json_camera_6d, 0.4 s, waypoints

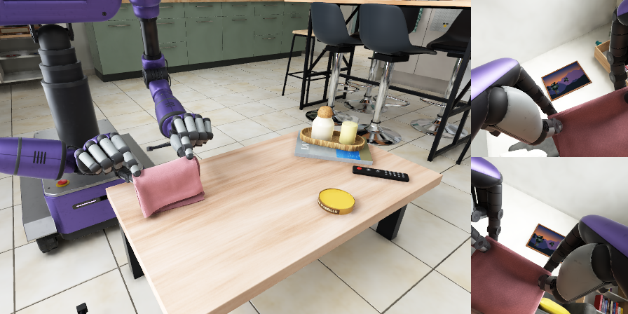R -296 54 877, 72 53 -46, 14 -75 -64, 0, tips 28 70 215, 28 100 218, 12 78 109, -18 75 98, -39 73 89. L -142 -1 934, 30 64 -70, -13 76 64, 0, tips 28 -66 218, 29 -96 221, 11 -79 110, -18 -75 98, -39 -73 89. Camera 584, 0 -88 -48
{"right": {"position": [-0.296, 0.054, 0.877], "rotation": [0.684, -0.395, 0.613, 0.142, -0.752, -0.643], "gripper": 0.000, "thumb": [0.028, 0.070, 0.215], "index": [0.028, 0.100, 0.218], "middle": [0.012, 0.078, 0.109], "ring": [-0.018, 0.075, 0.098], "little": [-0.039, 0.073, 0.089]}, "left": {"position": [-0.142, -0.001, 0.934], "rotation": [-0.945, 0.097, -0.313, -0.133, 0.758, 0.638], "gripper": 0.000, "thumb": [0.028, -0.066, 0.218], "index": [0.029, -0.096, 0.221], "middle": [0.011, -0.079, 0.110], "ring": [-0.018, -0.075, 0.098], "little": [-0.039, -0.073, 0.089]}}

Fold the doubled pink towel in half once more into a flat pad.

{"right": {"position": [-0.299, 0.058, 0.883], "rotation": [0.684, -0.395, 0.614, 0.141, -0.754, -0.642], "gripper": 0.000, "thumb": [0.028, 0.080, 0.212], "index": [0.030, 0.087, 0.214], "middle": [0.011, 0.079, 0.109], "ring": [-0.018, 0.076, 0.097], "little": [-0.038, 0.073, 0.089]}, "left": {"position": [-0.144, 0.006, 0.942], "rotation": [-0.942, 0.097, -0.322, -0.146, 0.746, 0.650], "gripper": 0.000, "thumb": [0.028, -0.085, 0.211], "index": [0.033, -0.073, 0.212], "middle": [0.011, -0.079, 0.109], "ring": [-0.018, -0.075, 0.097], "little": [-0.037, -0.072, 0.089]}}
